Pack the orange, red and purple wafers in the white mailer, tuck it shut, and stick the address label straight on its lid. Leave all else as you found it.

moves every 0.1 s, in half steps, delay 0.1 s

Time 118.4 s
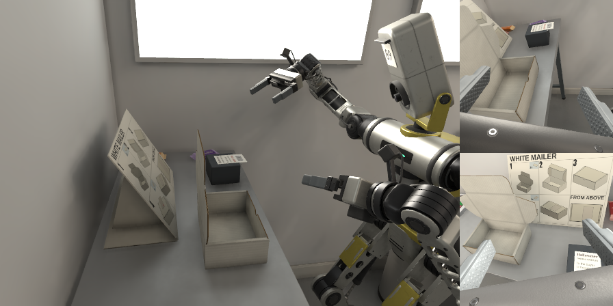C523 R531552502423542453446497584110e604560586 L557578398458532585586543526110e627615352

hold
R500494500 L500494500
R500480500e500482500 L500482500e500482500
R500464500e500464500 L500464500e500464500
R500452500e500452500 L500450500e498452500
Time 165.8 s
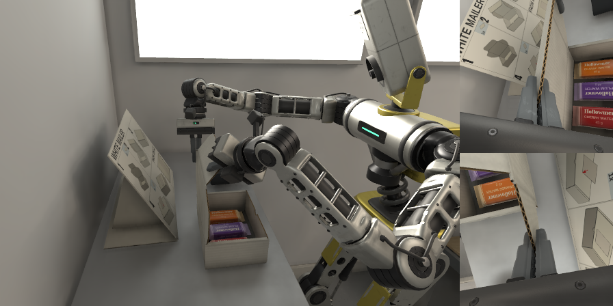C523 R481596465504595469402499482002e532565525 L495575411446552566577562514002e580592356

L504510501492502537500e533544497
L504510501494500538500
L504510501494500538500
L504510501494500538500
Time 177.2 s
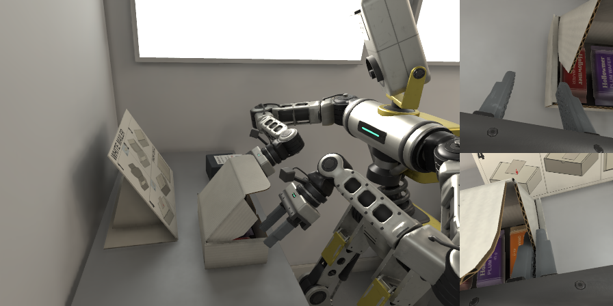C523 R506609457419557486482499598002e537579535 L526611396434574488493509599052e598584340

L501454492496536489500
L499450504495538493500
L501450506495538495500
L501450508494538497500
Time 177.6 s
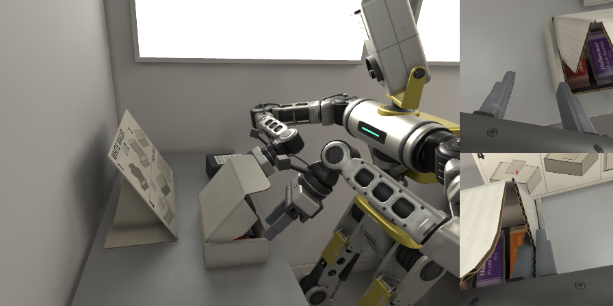C523 R506609457419557486482499598002e537580535 L527600391442581504522511597052e602577336

L500450510494538497500
L501452508495538495500
L500452510495538495500
L500452510494538497500
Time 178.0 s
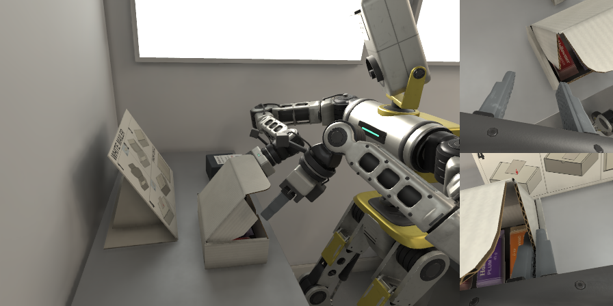C523 R506609457419557486482499598002e537580535 L527591393446583515545514588052e601572336

L497456516494538497500e478474509
L494462523495536495500e470480511
L486472536495536495500
L479484551495538495500
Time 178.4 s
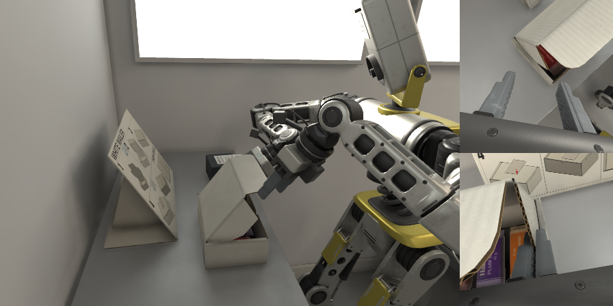C523 R507609457419557486482499598002e537579535 L527581396454585525568515572052e596568338

L471492564494538497500
L468500570494538497500
L466500571494536497500
L466500573494536497500
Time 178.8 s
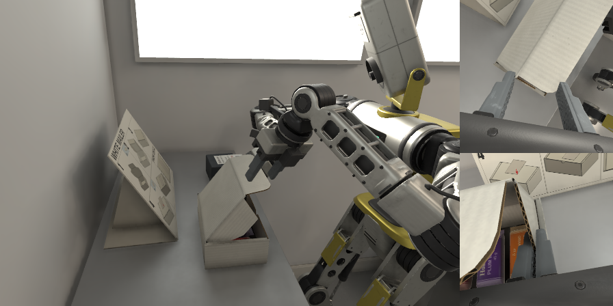C523 R507609457419557486482499598002e536580535 L521578409466588534587515546052e583566346

L468506570494536497500
L472514562496532497500
L479526543498522498500
L489534520498510500500
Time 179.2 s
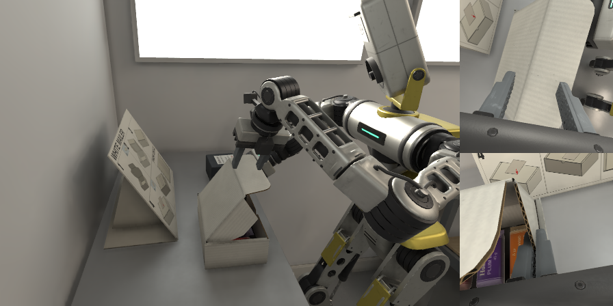C523 R507609457419557486482499598002e536580535 L515579424478590537597514522052e571565358

L497530504
L500516498500500500500
hold
hold
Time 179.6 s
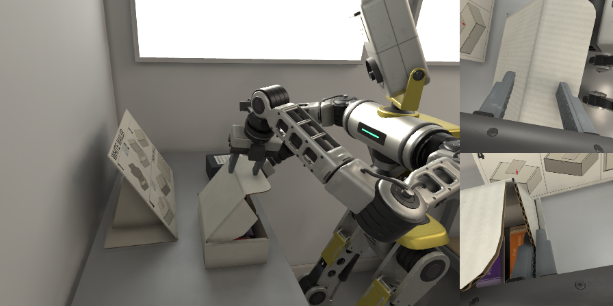C523 R507609457419557486482499598002e537580535 L514584427480591538598514517052e570567360

hold
R500500500500500500540
R500500500500500500540
R500500500500500500540
R500500500500500500538
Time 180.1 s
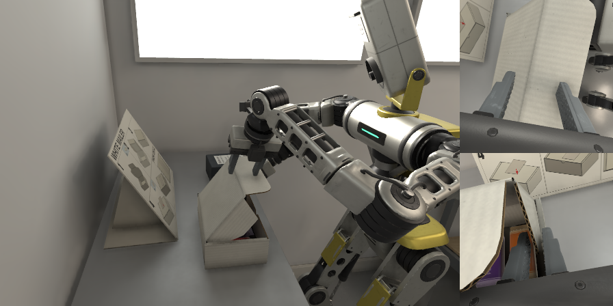C523 R507609457419557485482499598032e537580535 L514585427481591538598514517052e570567360

hold
hold
R512504504503500494500
R531510509512500488500e493480493
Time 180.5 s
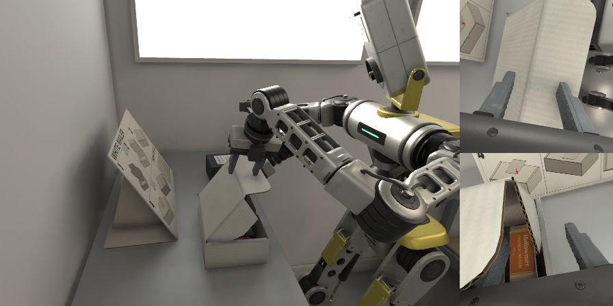C523 R507609457419557485482499598070e537580535 L514585427481591538598514517052e570567360

R541512523517496481500e495468505
R536508542518492475500e505466533
R514502563513490470500
R488486575505490466500
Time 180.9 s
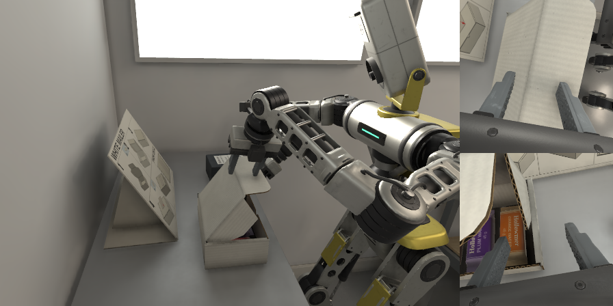C523 R514611462428568490478492597070e536575538 L514585426481591538598514517052e570567360

R469466568496490465500 L504506503500500502500
R460448546487494466500 L512520504499500504500
R449444516483498467500 L518530503499502506500
R433456487483500467500 L520532503499502506500
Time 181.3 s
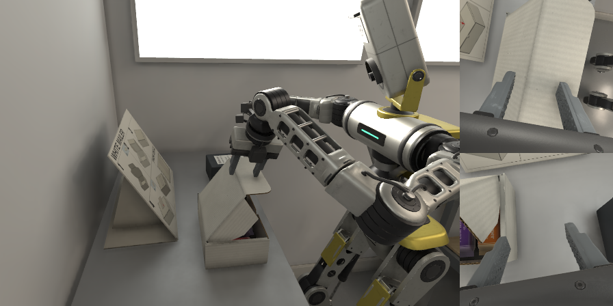C523 R509605475447583484471500596070e545569555 L515586427479590537597515517052e571568359

R421472465482500471500 L520532501499500506500
R415488448484500473500 L520532501499500506500
R424502433487500478500 L514526500
R436512419489500482500 L506514501500500502500
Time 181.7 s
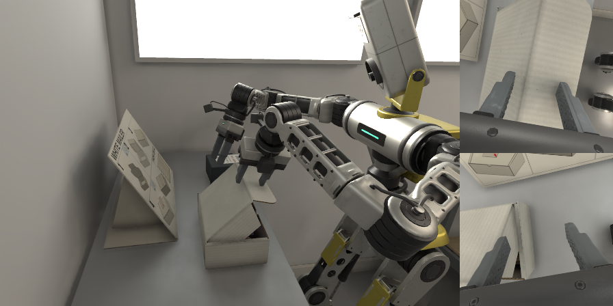C523 R493598469467590472472519594070e540567548 L519593427475589537597520517052e574573355

R456524408492500487500
R478534401495500491500
R494540400499502496500
R500544403498502498500
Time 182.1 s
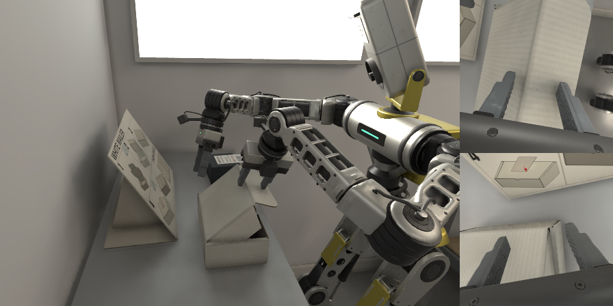C523 R483601453477591466474528593070e533569528 L520594428474589537596521517052e575574355

R499548417
R500554437498500500500
R501556458
R500554474
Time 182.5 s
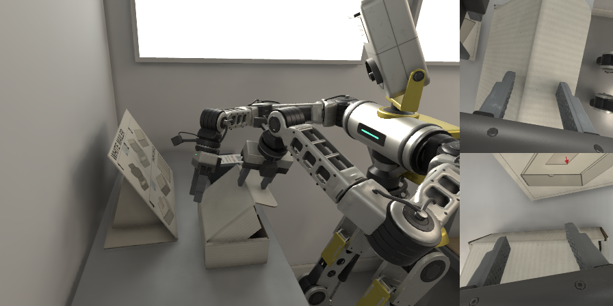C523 R482610435479591465476529592070e532572513 L520594428474589537596521517052e575574355

R499550482 L500508500
R498548486 L498524500500500502500
R500536488 L494536499499500504500
L488538498499500506500
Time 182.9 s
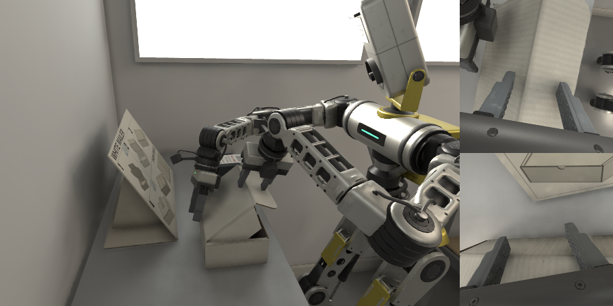C523 R482622429479591465476530592070e532577509 L520596428474589537596521517053e575575354

R500504498 L482536497499500508500
L476534496499500508500
L481532495496500512500
L490532496495500519500
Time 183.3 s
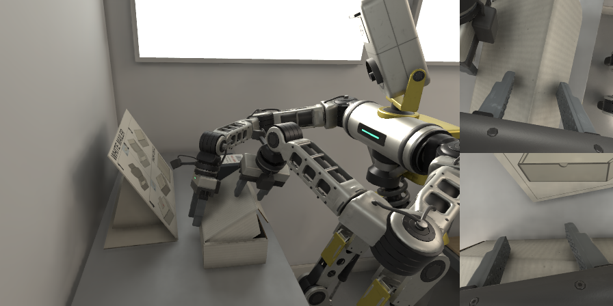C523 R482624428479591465475530592070e532578508 L517603427471588537595525516053e576578354

L500530498495500528500
L504530499495500530500
L506526501
L506522501500498502500
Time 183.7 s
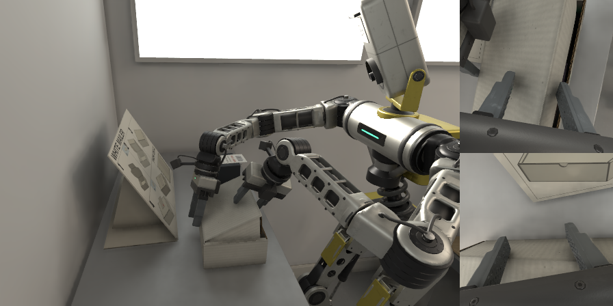C523 R482624428479591465475530592070e532578508 L517609427457583534590541515053e580582351

L508518501502500486500
L508516501504500476500
L506512501505500472500
L506512501505500470500
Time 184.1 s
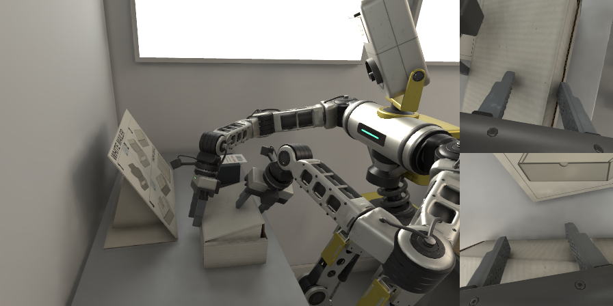C523 R482624428479591465476530592070e532578508 L519612427460585535591538515054e580584351

L506512501505500470500
L506512501505500470500
L504510501507500471500
L502512500506500473500
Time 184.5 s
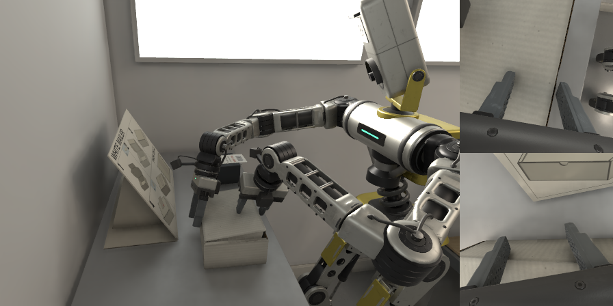C523 R482624428479591465476530592070e532578508 L520614427478590537597518516053e577583354

L502512500504500474500
L502512500502500478500
L500508502502500486500
hold
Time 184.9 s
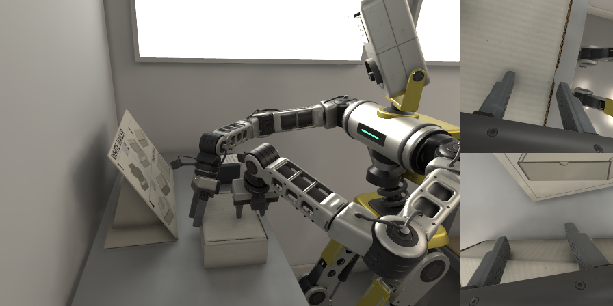C523 R482624428479591465476530592070e533578508 L520617427495591541599498516053e574583358

L500504502500500498500
hold
hold
R495478507 L500486498
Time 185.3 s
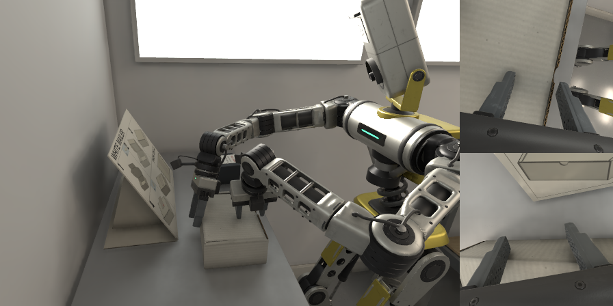C523 R482624428479591465476530592070e533578508 L520617427499591541598493516052e574584359

R491452517 L501468496
R489428531 L502448488
R494422548502500502500 L504442478
R506442574507498509500 L504446478
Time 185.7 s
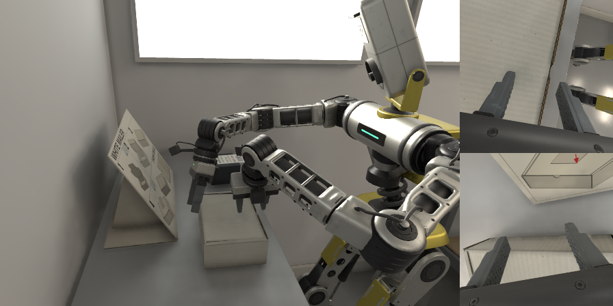C523 R481613433479591465475530592070e532574511 L521609426499591541598493516052e573581358

R519470596510496516500 L503460482
R527492608511494518500 L501480492
R531500608513492518500
R533506609513492520500 L500500500
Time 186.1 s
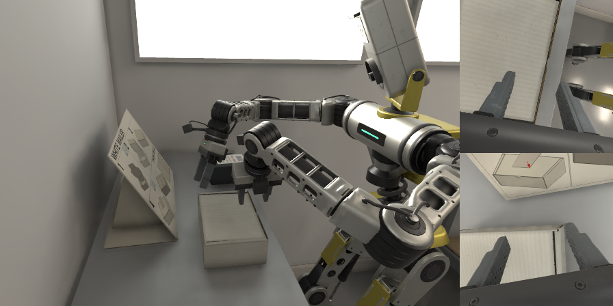C523 R485607453469590470469520593070e534571529 L521602423499591541598493516052e574577356

R533506609513494520500
R531506606513494520500
R530504600511494518500
R525504581510494514500
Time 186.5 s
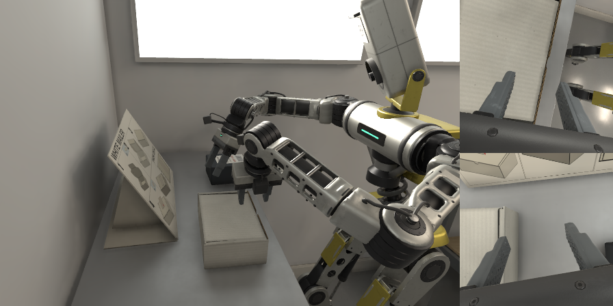C523 R492608475457587477463506593070e543571551 L521602423500591541598493516052e574577356

R517504557506496511500
R509502530
hold
hold
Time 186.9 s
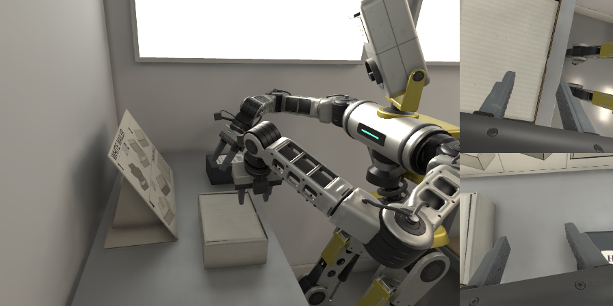C523 R496608486451585479461500592070e551571563 L521602423499591541598493516052e574577356

hold
R500502500502500500500
B499500499
B492500490
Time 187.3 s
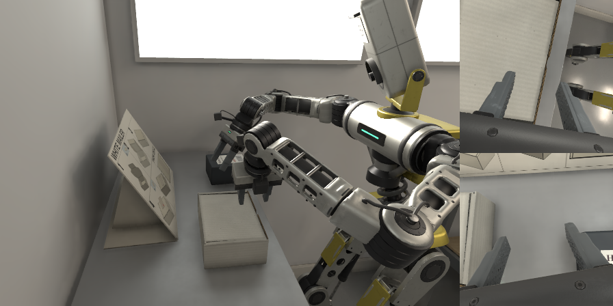C523 R496608486452585479461500592070e551571563 L521602423499591541598493516052e574577356

B479500473
B465501455
R503496505 L505496505 B455502442
B451503438
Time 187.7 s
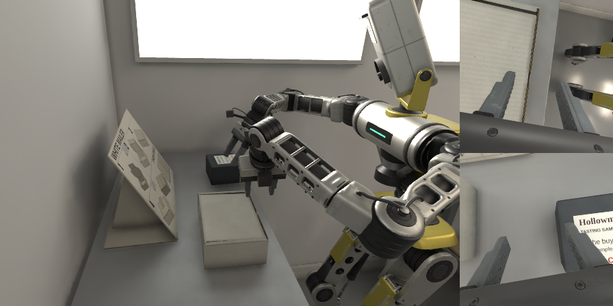C523 R505609497450585483467500594070e566571569 L526603432503591541599493509052e574577362

R502498502 L500500502 B454503441
B462502452
R498502498 B476501468
L497502495 B490500487
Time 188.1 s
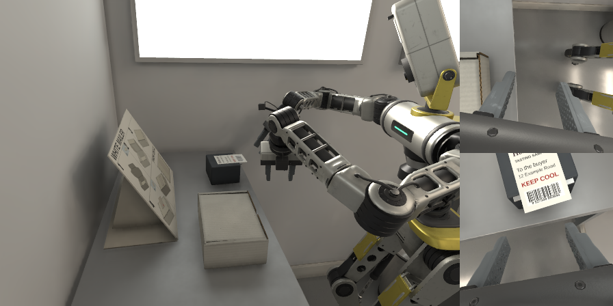C523 R533608521448585492484500599070e605571582 L543602453509591540599493492052e577577376

R493504495
hold
R500500500
hold
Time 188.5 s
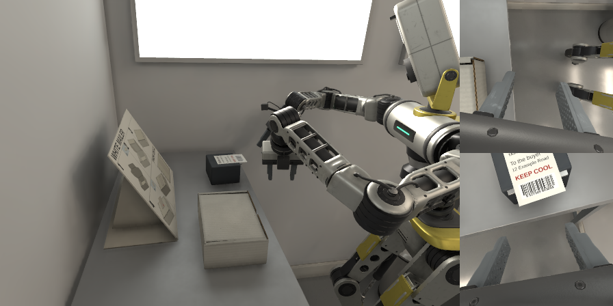C523 R536608522448585493486500599070e610571582 L544603455510591540599493490052e578577377

hold
hold
R500498502490504498461
R499496504478506496500
R499496506470508495500
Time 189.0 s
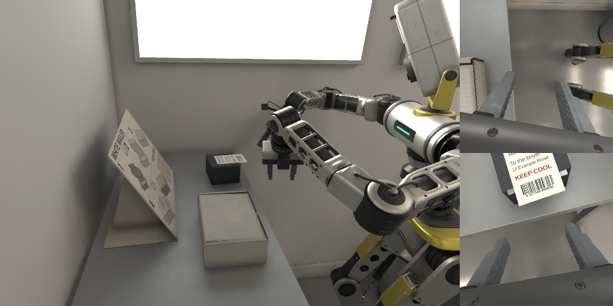C523 R536608523448585491487502599068e610571583 L544602455510591540599493490052e578577378

R497494506466510495500
R497492504462512494500
R497490504462512496500
R497490506462512496500
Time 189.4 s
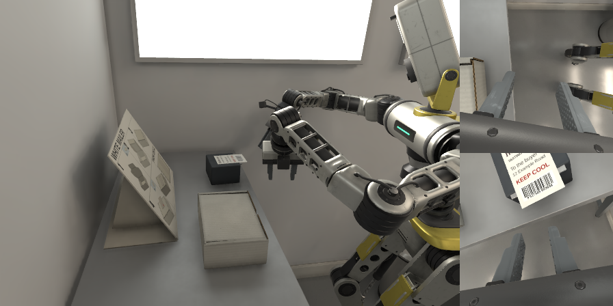C523 R536607524450583475495526596031e616572586 L544602455510591540599493490052e578577378

R497490506462510494500
R497490506462510494500
R497490506464512496500
R497490508464512496500
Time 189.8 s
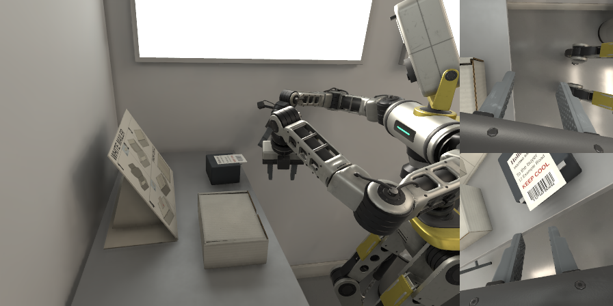C523 R535605525450575457504552585031e622573588 L544602455510591540599493490052e578577378

R495490507462510494500
R495490507462510494500
R497488506462512494500
R497488508464512494500
